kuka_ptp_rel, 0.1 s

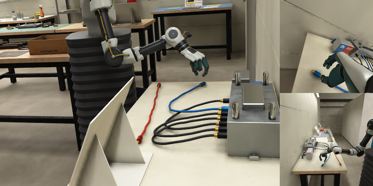R joints 3 17 105 -7 -74 50, 468 -369 69, 15 7 -99, 73 -68 6, 27, tips 15 26 124, 24 68 125, 6 68 125, -10 41 66, -21 39 60. Torso joints 447. Base. Camera 187 -2080 521, -1 96 -29, 100 -2 -9

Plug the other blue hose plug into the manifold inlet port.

PTP_REL {A1 -0.24, A2 -0.51, A3 -1.75, A4 -0.61, A5 1.96, A6 0.28}
GRIP(27.4)
